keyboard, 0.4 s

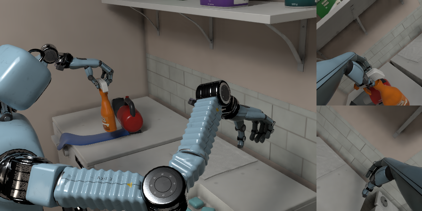R 239 484 993, 0 100 0, 79 0 62, 46, tips 16 58 128, 25 120 127, 6 120 127, -11 121 122, -27 124 106. L -260 430 1485, 17 98 6, -91 18 -38, 18, tips 16 -72 127, 25 -106 128, 7 -106 127, -11 -106 122, -28 -106 106. Camera 695, -2 34 94, 100 6 0

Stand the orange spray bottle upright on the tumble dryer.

L> a31 f2 w55 q8 x15
